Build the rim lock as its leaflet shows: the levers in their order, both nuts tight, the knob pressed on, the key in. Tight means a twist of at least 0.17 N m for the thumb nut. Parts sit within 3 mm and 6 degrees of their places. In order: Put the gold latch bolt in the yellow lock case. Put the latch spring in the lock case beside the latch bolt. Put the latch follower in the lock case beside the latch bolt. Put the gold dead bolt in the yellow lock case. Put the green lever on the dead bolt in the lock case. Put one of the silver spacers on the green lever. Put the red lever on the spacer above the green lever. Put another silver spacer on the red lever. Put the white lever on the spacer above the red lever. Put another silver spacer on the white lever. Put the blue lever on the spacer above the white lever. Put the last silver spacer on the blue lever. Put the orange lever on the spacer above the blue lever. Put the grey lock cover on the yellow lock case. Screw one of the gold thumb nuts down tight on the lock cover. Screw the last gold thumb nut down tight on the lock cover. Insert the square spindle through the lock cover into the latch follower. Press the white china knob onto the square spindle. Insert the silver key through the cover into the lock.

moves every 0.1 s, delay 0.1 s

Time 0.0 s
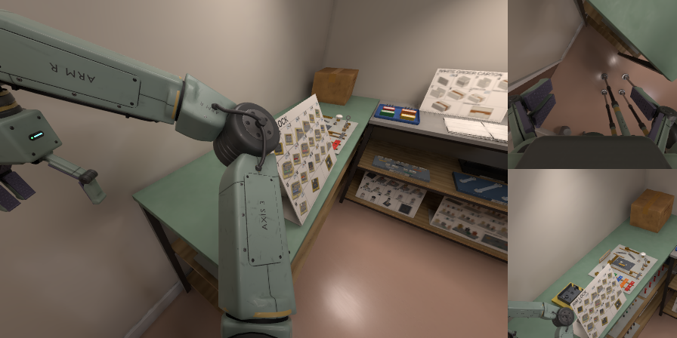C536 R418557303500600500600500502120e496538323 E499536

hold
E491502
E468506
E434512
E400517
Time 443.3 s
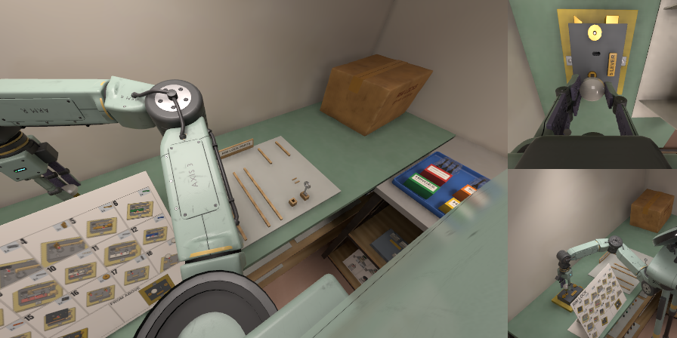C548 R375601320499600500551500414039e465548325 E470548

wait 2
R500500500
R500501500
R500502500
R500503500
R500503500
R500504499
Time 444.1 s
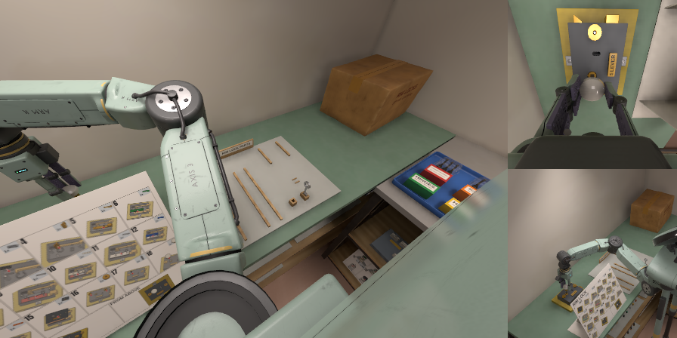C548 R375602320499600500551500414039e465548325 E470548

R500503499
R500503500
hold
R500501500
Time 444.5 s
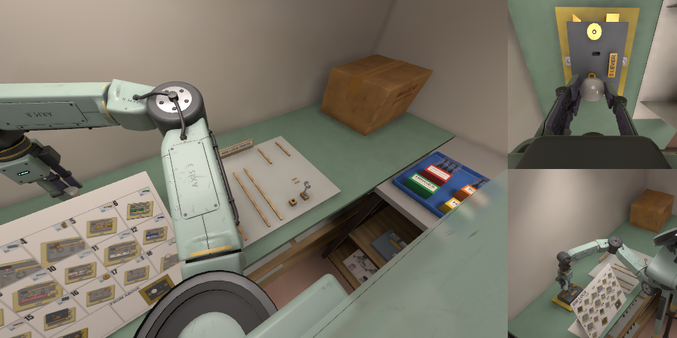C548 R375603319499600500551500414039e465549325 E470548

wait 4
R500500500
hold
hold
hold
R500501500
hold
R500502500
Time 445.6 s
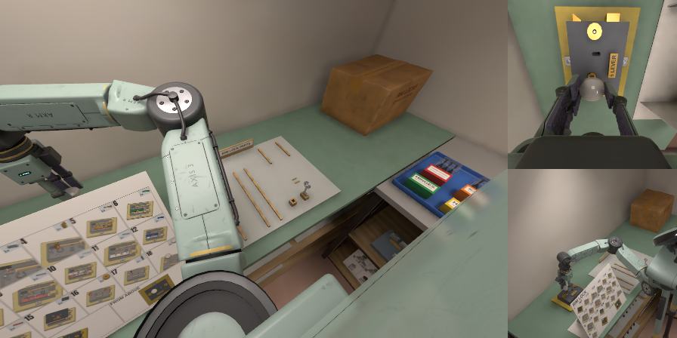C548 R375604319499600500551500414039e465549325 E470548

R500502500
R500503500
R500503500
R500503500
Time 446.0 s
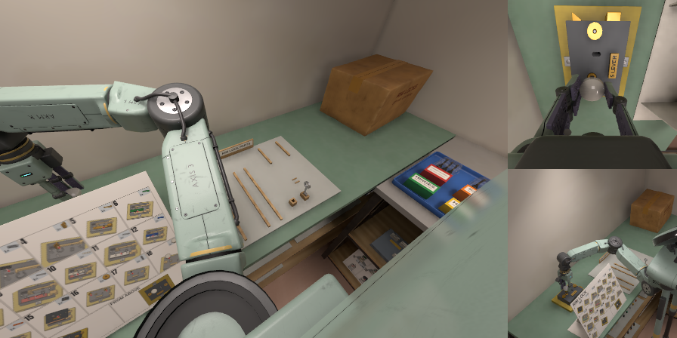C548 R375605319499600500551500414039e465550326 E470548

R500503500
R500503500
R500504500
R500505500
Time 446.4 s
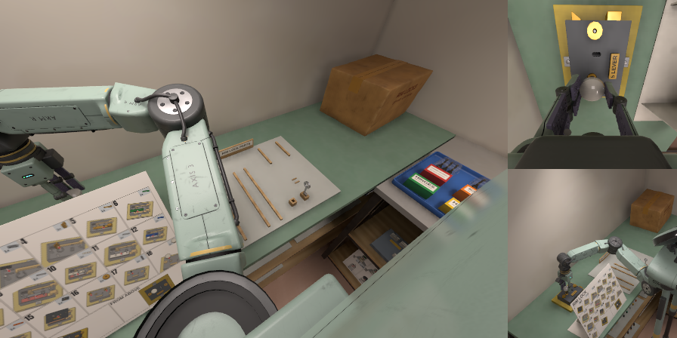C548 R374605319499600500551500414039e465550326 E470548

hold
R500505500
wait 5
R500506500
hold
R500507500
R500508500
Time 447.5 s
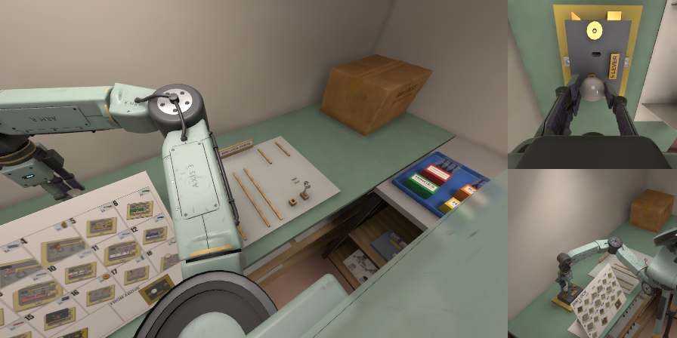C548 R374605319499600500551501414039e465550326 E470548

R500509500
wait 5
R500508500
R500506500
R500505501
R500503501
R500501500
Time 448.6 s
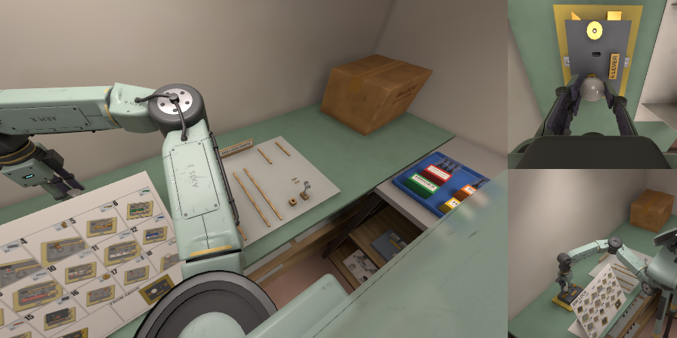C548 R374605319499600500551500414039e465550326 E470548

R500499500
R500498500
R500497500
R500497500
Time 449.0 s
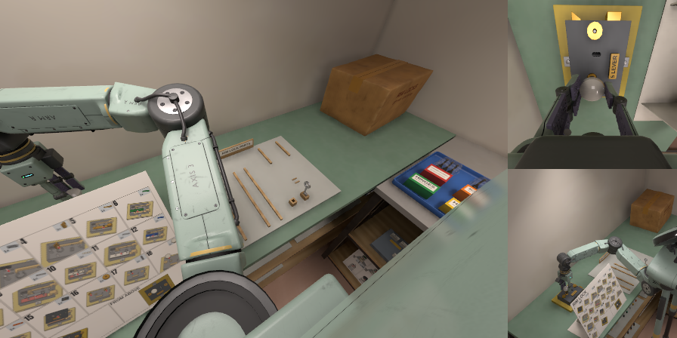C548 R375605319499600500551500414039e465550326 E470548

hold
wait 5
R500501500
R500502500
R500503500
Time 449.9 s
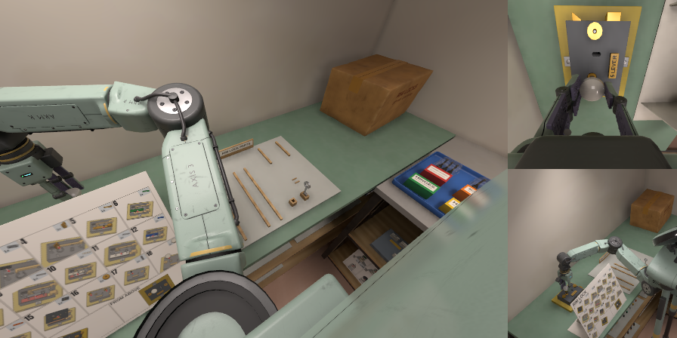C548 R374605319499600500551500414039e465550326 E470548

R500502500
R500502500
hold
hold
R500501500500500500517
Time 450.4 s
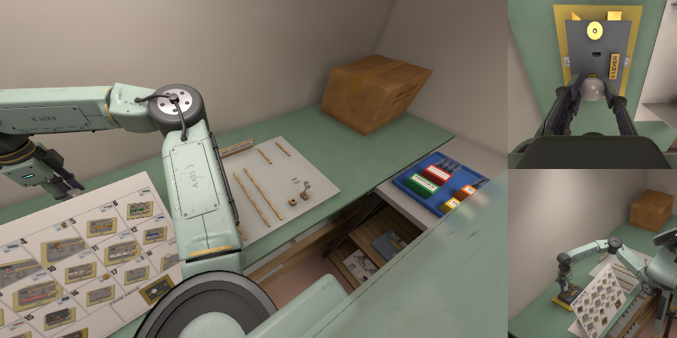C548 R374605319499600500551500414039e465550326 E470548

hold
hold
hold
hold
